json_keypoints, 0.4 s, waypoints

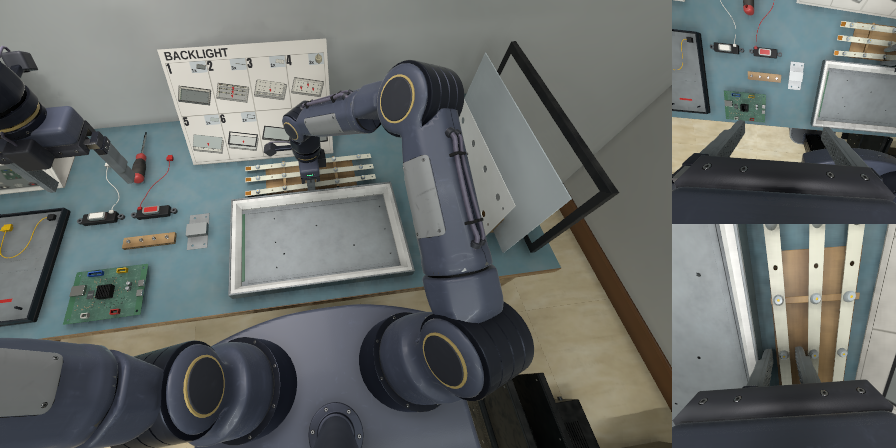R 553 -14 26, 0 0 -100, 100 2 0, 32. L 388 340 334, 0 0 -100, 0 -100 0, 110. Base. Head -8 62. Camera 37 -8 736, 47 -7 -88, -15 -99 0
{"right": {"points": [553.0, -13.6, 145.8, 526.8, -14.4, 25.9, 578.8, -13.6, 25.8]}, "left": {"points": [388.3, 339.7, 453.9, 388.1, 274.6, 333.9, 388.1, 404.6, 333.8]}, "base": [0.0, 0.0, 0.000], "head": [-0.148, 1.079]}

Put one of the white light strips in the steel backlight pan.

{"right": {"points": [553.8, -14.4, 142.6, 531.1, -15.1, 22.7, 576.1, -14.3, 22.6]}, "left": {"points": [388.2, 339.5, 453.9, 388.1, 274.4, 333.9, 388.1, 404.4, 333.9]}, "base": [0.1, 0.0, 0.000]}
